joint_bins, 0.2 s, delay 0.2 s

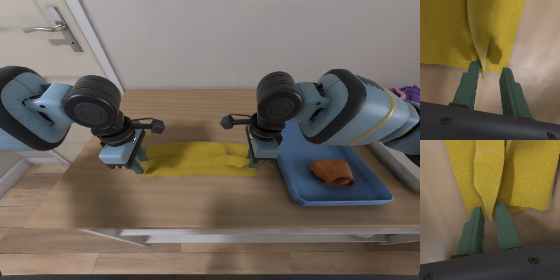R joints 122 34 -81 114 89 -97 -10, 467 -122 794, 0 0 -100, 100 -1 0, 16. L joints 133 49 -94 122 94 -88 -18, 453 198 794, 0 0 -100, -100 0 0, 26. Torso joints 246. Base. Head 0 49. Camera 240 0 1142, 66 0 -75, 0 -100 0

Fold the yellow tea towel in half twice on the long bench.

127 128 128 129 127 129 128 38 127 127 128 127 127 129 127 44 128 128 128 128 128 128
